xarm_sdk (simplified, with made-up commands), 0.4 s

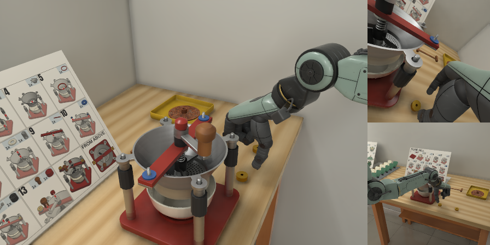R 639 -90 63, 0 0 -100, 99 -15 0, 24, tips 19 26 149, 20 86 150, 8 52 90, -13 48 80. Base. Camera 387 444 482, 54 -68 -50, -79 -61 -2
arm.set_servo_cartesian([638.9, -90.1, 63.4, -179.8, 0.1, 81.2])
arm.set_gripper_position(176)
arm.move_thumb(19.5, 26.1, 148.7)
arm.move_index(20.0, 85.8, 150.2)
arm.move_middle(7.9, 52.2, 89.6)
arm.move_ring(-13.3, 48.2, 79.6)
base.move(0.0, 0.0, 0.0)

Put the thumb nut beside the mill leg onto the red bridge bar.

arm.set_servo_cartesian([639.3, -89.0, 58.6, -180.1, 0.2, 81.2])
arm.set_gripper_position(173)
arm.move_thumb(19.6, 27.4, 148.7)
arm.move_index(19.9, 84.5, 150.2)
arm.move_middle(7.7, 52.2, 89.9)
arm.move_ring(-13.1, 48.3, 79.5)
base.move(0.1, 0.0, 0.0)
